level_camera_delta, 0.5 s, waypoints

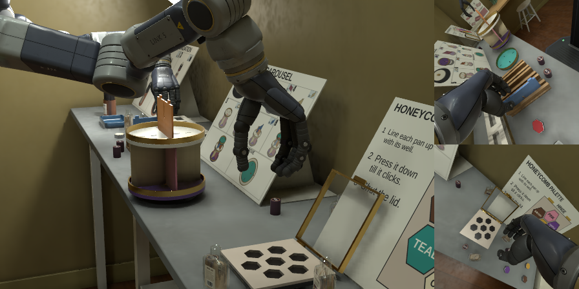R 65 230 773, -16 98 -7, 92 18 36, 40, tips 15 19 124, 21 74 125, 4 74 126, -13 75 122, -28 77 110. L -167 333 1621, 0 100 0, -24 0 97, 20, tips 15 -30 124, 21 -64 126, 4 -64 125, -13 -65 122, -27 -67 110. Base. Camera 431, 0 25 97, 100 0 0

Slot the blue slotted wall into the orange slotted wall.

R500501499500501501499t500500500i500500500m499500500r500500500l500500500 L499519500500500500499t500500500m500501500r500501500l500499500 B500501500
